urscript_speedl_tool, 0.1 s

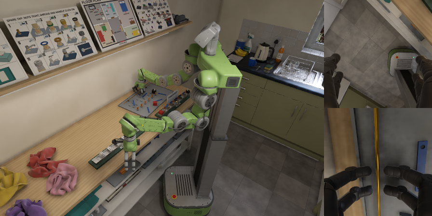R -180 1190 1810, -18 98 11, 84 21 -50, 17, tips 18 -17 131, 18 17 131, -18 17 131, -18 -16 131. L -121 922 764, 0 100 0, -4 0 100, 126, tips 18 74 147, 18 -74 147, -18 -74 147, -18 74 147. Base. Camera 2068, 3 60 80, 100 -5 0

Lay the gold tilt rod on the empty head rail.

speedl(in_tool([0.004, 0.008, 0.000, 0.00, 0.00, 0.00]), a=5) # right
rq_move(220) # right
set_thumb([0.000, 0.000, 0.000]) # right
set_index([0.000, 0.000, 0.000]) # right
set_middle([0.000, 0.000, 0.000]) # right
set_ring([0.000, 0.000, 0.000]) # right
speedl(in_tool([0.000, 0.000, 0.000, 0.00, 0.00, 0.00]), a=5) # left
rq_move(0) # left
set_thumb([0.000, 0.000, 0.000]) # left
set_index([0.000, 0.000, 0.000]) # left
set_middle([0.000, 0.000, 0.000]) # left
set_ring([0.000, 0.000, 0.000]) # left
set_base([0.000, 0.000, 0.00])
